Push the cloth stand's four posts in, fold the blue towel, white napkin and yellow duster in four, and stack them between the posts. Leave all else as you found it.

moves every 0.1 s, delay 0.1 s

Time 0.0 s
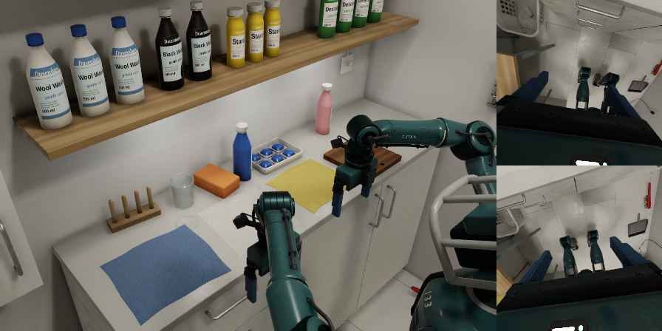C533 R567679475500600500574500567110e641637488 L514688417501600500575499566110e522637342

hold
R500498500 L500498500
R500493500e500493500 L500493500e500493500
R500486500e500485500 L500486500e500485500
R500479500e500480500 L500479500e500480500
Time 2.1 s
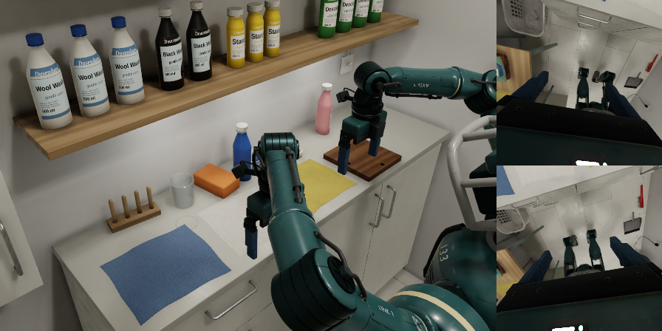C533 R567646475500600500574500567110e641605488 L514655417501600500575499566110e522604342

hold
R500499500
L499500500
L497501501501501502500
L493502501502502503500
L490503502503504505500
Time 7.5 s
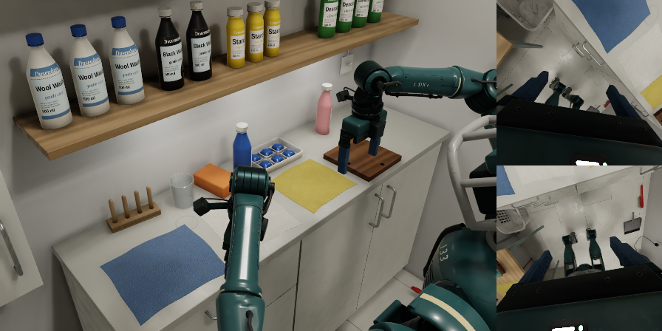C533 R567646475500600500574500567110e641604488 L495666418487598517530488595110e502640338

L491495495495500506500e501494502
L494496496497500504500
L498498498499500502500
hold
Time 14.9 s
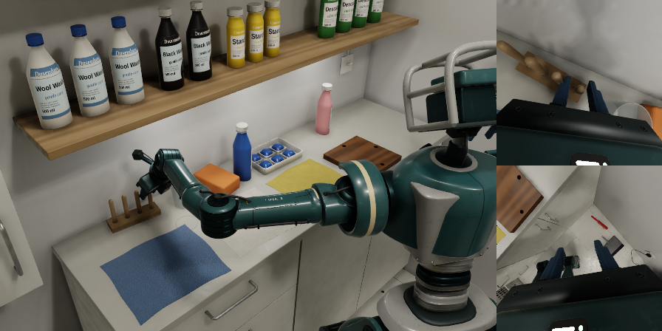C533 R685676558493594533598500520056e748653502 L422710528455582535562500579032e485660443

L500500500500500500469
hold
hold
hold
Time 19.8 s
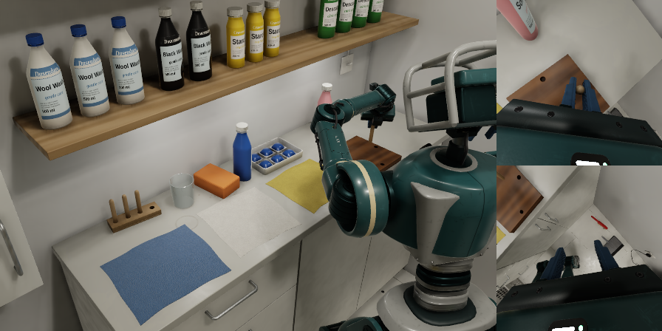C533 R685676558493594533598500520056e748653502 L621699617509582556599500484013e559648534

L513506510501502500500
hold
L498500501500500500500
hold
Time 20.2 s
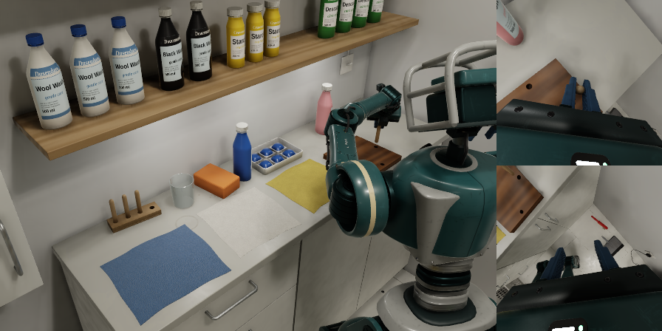C533 R685676558493594533598500520056e748653502 L626701620511582556598500481013e569652534

hold
L501504499
L501507498
L502509498
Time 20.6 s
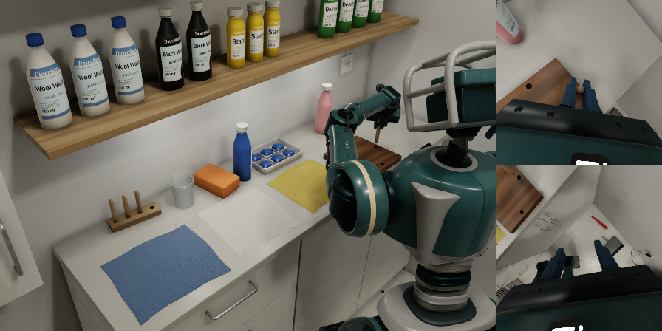C533 R685676558493594533598500520056e748653502 L626702620511582556598500481013e569652534

L501509499
L502508501
L501506503
L500505504
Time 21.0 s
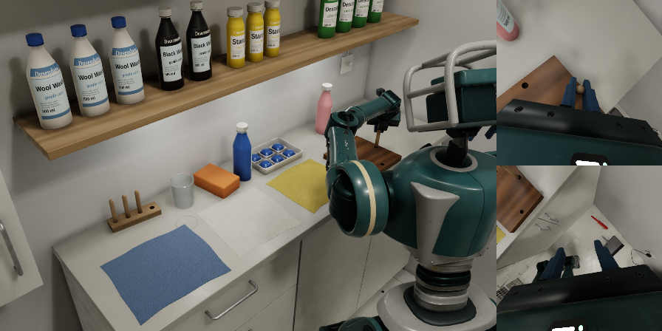C533 R685676558493594533598500520056e748653502 L627706620511582556598500481013e570654534

L500506503
L500507501
L500508499
L500508499
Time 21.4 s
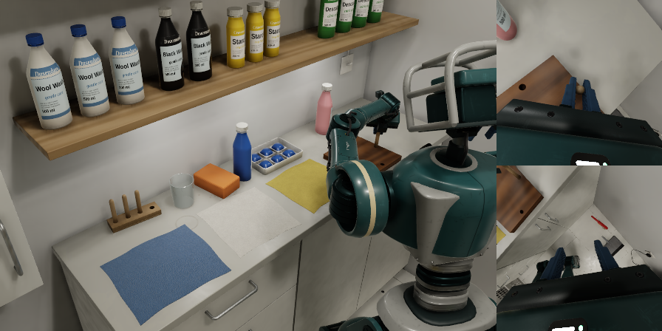C533 R685676558493594533598500520056e748653502 L627708621511582556598500481013e571656534

L499507500
hold
hold
hold
L500501500500500500518
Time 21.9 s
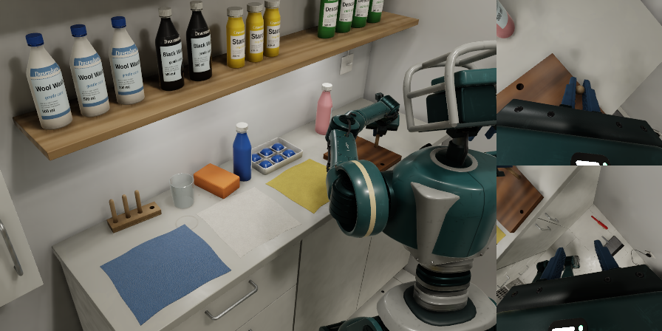C533 R685676558493594533598500520056e748653502 L627710621511582556598500481013e571657534

hold
hold
hold
L500498500
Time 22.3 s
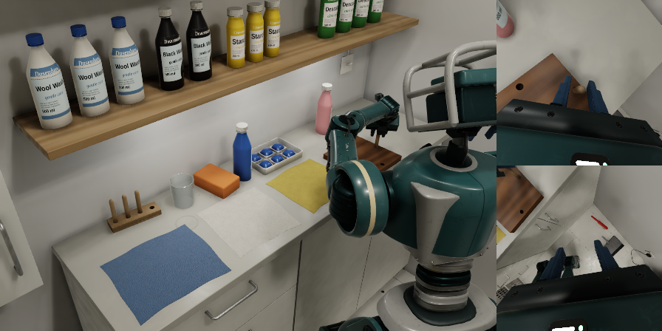C533 R685676558493594533598500520056e748653502 L627710621511582556598500481031e570657534

L500492499
L499483499
L498471498
L494465495
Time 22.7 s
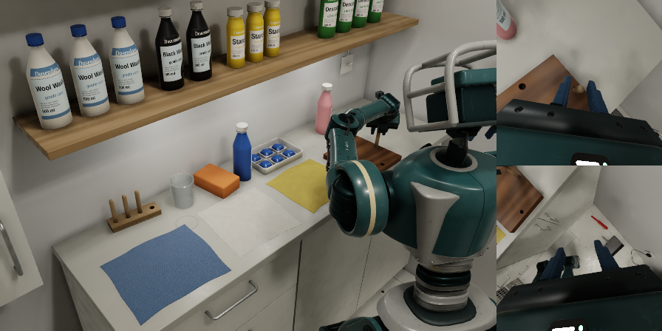C533 R685676558493594533598500520056e748653502 L626707621511582556598500481031e570655534

L476474487500496500500
L458487479500493500500
L447494474501492500500
L442497471500491501500
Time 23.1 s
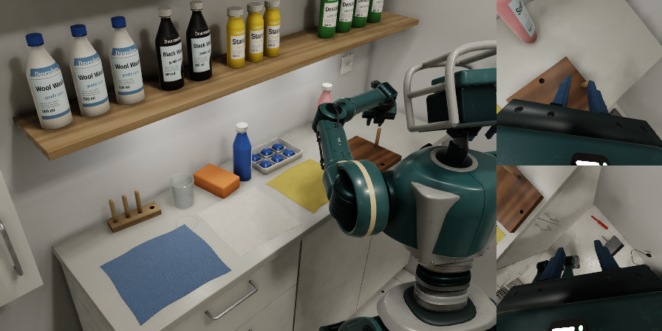C533 R685676558492594533598501520056e748653502 L617696616508582557599500486031e556646533

L441498470500491501500
L441498470500491500500
L441499470500491500500
L441500470500491501500e454490471
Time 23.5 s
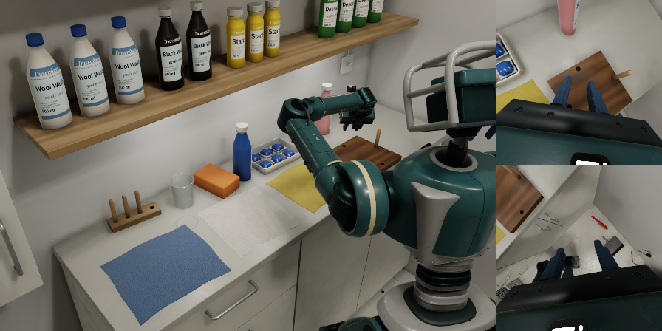C533 R685676558492594533598501520056e748653502 L589694602499581559600500501031e526640523

L441501470500490501500e456493468
L442501470500490500500e458499466
L441501471500491500500e459503463
L441502470500491500500e461504459
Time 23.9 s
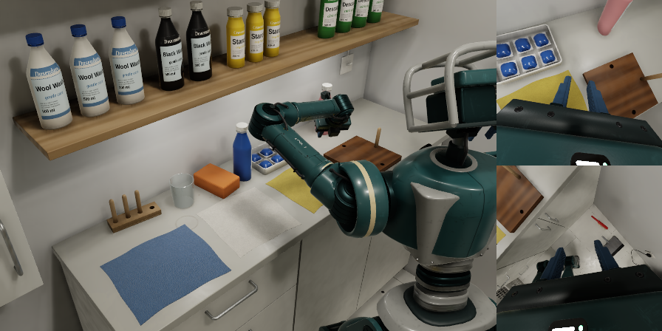C533 R685676558492594533598501520056e748654502 L566694590491580559599501513031e511638512

L441502470501491501500e465506457
L441502470501491501500e468508454
L441502471500491501500
L442502471500491500500
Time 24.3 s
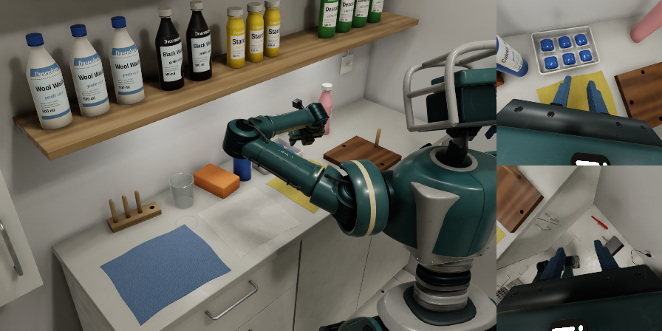C533 R685676558492594533598501520056e748653502 L541694577483579559597501526031e495641493

L442501471500491500500
L443501471501490501500
L442501470501490501500
L442501470500491500500
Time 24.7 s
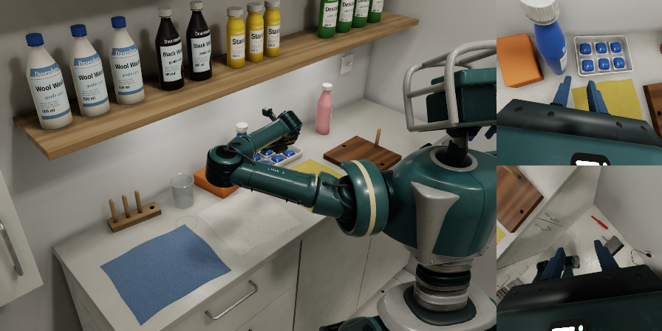C533 R685676558492594533598501520056e748653502 L515694565475578557592501539031e486648471

L442501471500491500500
L442502471501491501500
L443501471501491501500
L442501470501491501500
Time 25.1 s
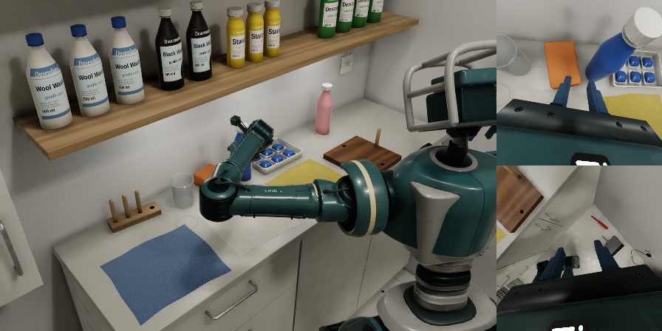C533 R685676558492594533598501520056e748653502 L490695552467578554586501551031e484656450

L442501470501491500500e507516469
L443501471501491500500e507516475
L442501470500490501500e506513481
L443501470500491501500e506510483
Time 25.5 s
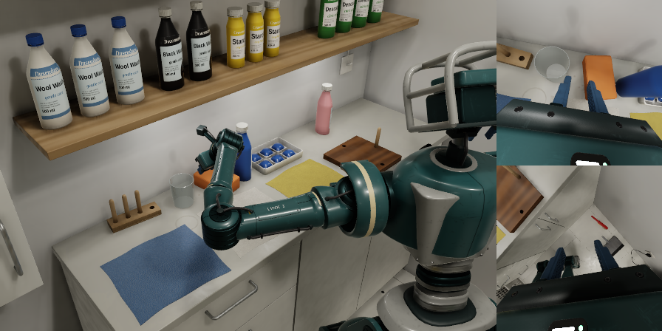C533 R685676558493594533598501520056e748654502 L464695539460577550578500562031e487663436

L443501471501491501500e505508487
L442502471501491501500e503505493
L444504472501491500500e502502495
L449504475501491500500e500500500
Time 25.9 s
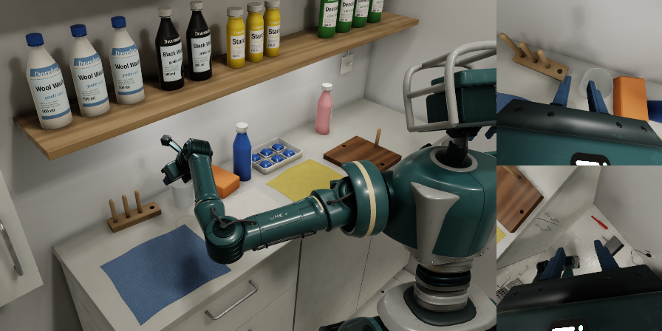C533 R685676558493594533598500520056e748653502 L439696526453576545569500572031e489667431

L462504481501493501500e499500502
L476502488500496501500e499501503
L488501494e500501501
Le500499500
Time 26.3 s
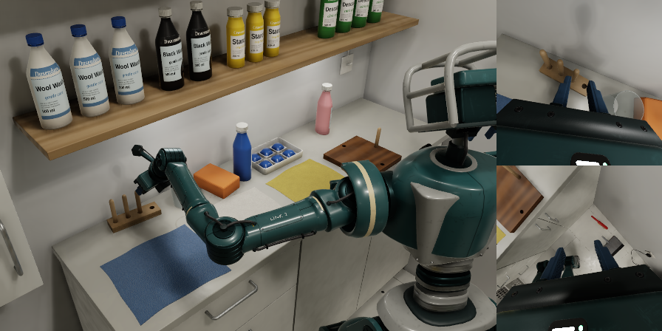C533 R685675558493594533598500520056e748653502 L421697517449576540562500579031e489667431

hold
hold
L498504503
L495510505
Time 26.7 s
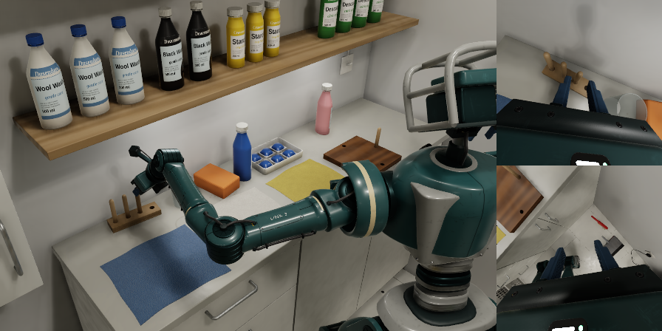C533 R685676558493594533598500520056e748654502 L421698516449576540562500579031e489667431

L493515507
L491517508
L490517508
L490515508
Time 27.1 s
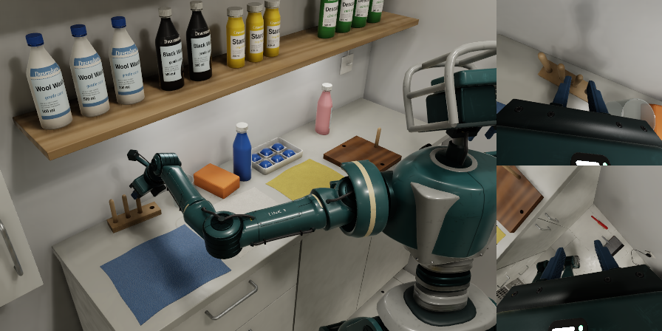C533 R685676558493594533598500520056e748653502 L418703519449576540562500579031e488665434

L492513507
L493511506
L496506503
hold
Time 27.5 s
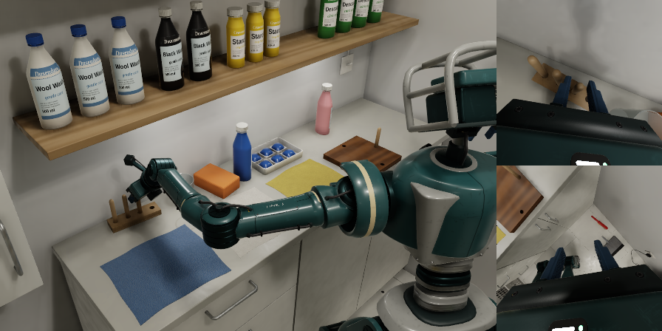C533 R685676558493594533598500520056e748653502 L414709522449576540562500579031e486663439

hold
L500499500501500500469
hold
hold
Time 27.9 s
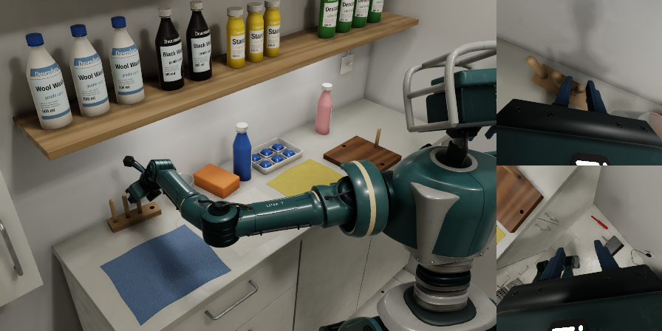C533 R685676558493594533598500520056e748653502 L414710522449575541562500579018e486662439

hold
hold
hold
L500499500
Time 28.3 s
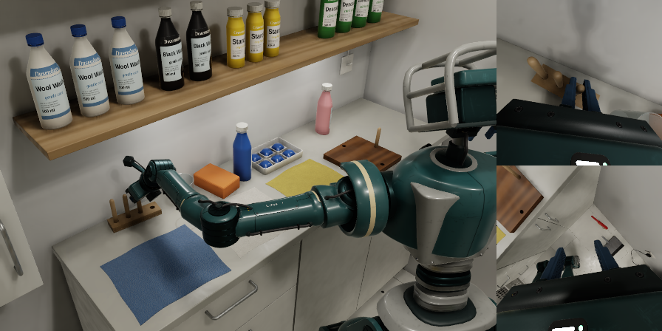C533 R685676558493594533598500520056e748653502 L414710522449575541562500579013e486662439

L500492500
L501483500
L507475500
L514472500
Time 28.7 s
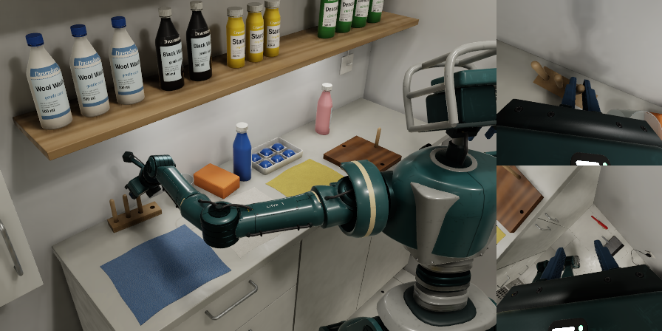C533 R685676558493594533598500520056e748653502 L414705523449575541562499579013e486662439

L530478500499502500500
L546486502499504500500e506512483
L553489502500504500500e507513482
L554489502500504500500e507511484
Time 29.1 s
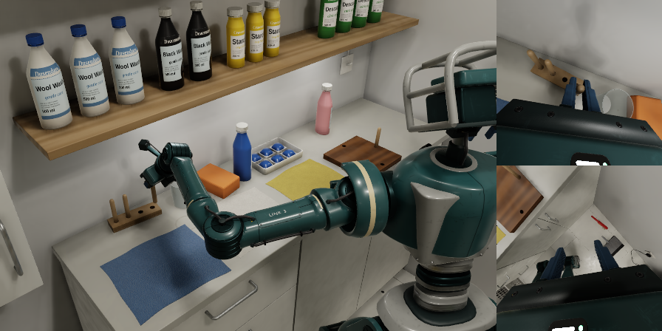C533 R685676558493594533598500520056e748653502 L429696523450575542565500576013e488665433

L553492505500504500500e505507489
L552493509500504499500e502503496
L551495513499504499500e499500502
L550496517500504499500
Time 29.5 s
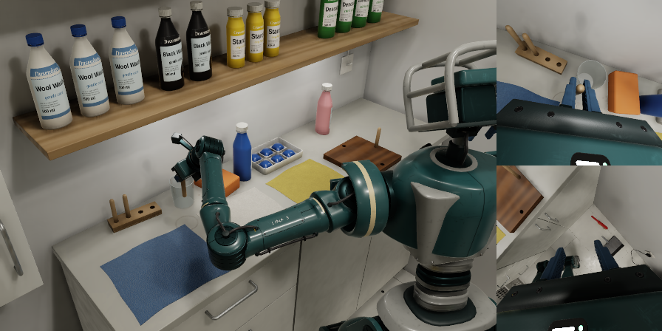C533 R685675558493594533598500520056e748653502 L455691526452575545569500572013e490669429

L548499522500504499500
L547501527500504500500
L546501530499504500500
L545502532500504499500
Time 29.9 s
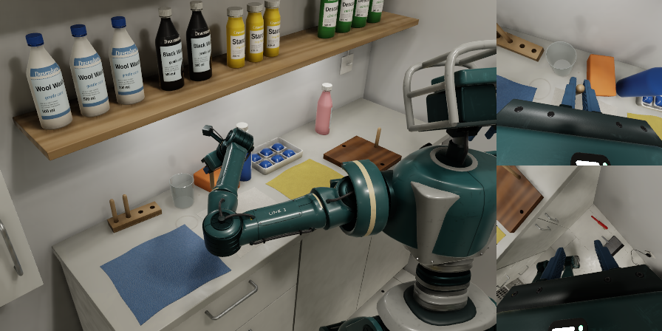C533 R685676558493594533598500520056e748653502 L475691537455575548573500568013e487662438

L545503533500504499500
L545503532500504500500
L544502532500504500500
L544501532500504500500e502477547
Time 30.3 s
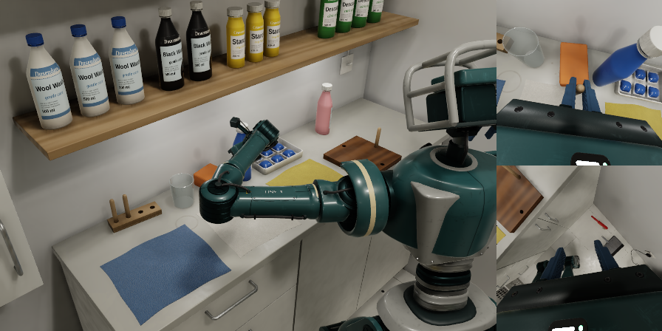C533 R685676558493594533598500520056e748653502 L493692550457575550576500565013e484655451

L545502532500504500500
L544501533500504500500
L544502532500504499500
L545502532500504499500
